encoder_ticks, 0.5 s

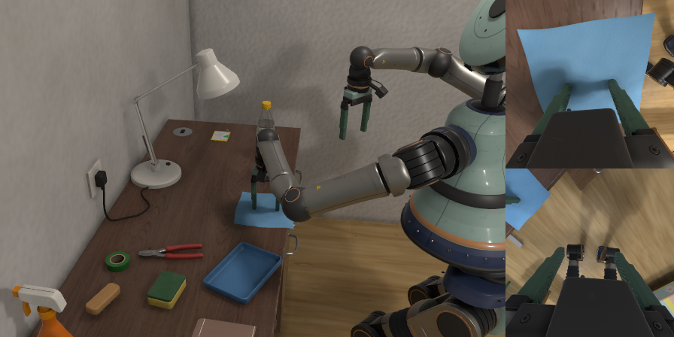R joints 103 2 -83 80 -79 99 -100, 408 49 229, 0 0 -100, 0 -100 0, 80. L joints 50 41 -46 81 59 -100 -19, 497 309 13, -1 0 -100, -70 -71 0, 60. Torso joints 266. Camera -561 1172 950, 68 -52 -51, -60 -80 1
3214,2073,1101,2959,1152,3176,905,80,2621,2519,1528,2972,2718,914,1835,60,266

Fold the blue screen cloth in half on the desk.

3215,2073,1101,2959,1152,3176,905,80,2612,2522,1529,2993,2719,912,1850,60,265
